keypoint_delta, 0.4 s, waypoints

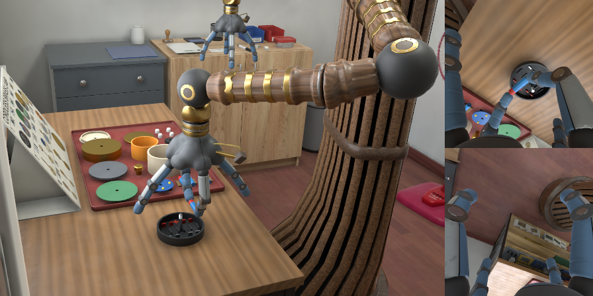R 48 521 2017, 0 100 0, 9 0 -100, 195, tips 0 -110 179, 109 0 179, 0 109 179, -109 0 179. L -42 609 1004, 0 100 0, 36 0 -93, 46, tips 0 34 178, 132 0 168, 0 -32 178, -131 0 168. Base. Camera 681, 2 42 91, 100 -4 0

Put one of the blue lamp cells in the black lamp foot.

R500500500500500500500500500t500500500i500500500m500500500r500500500 L499505487496500512506501484t500498499i501500500m500503499r500500500 B500500500
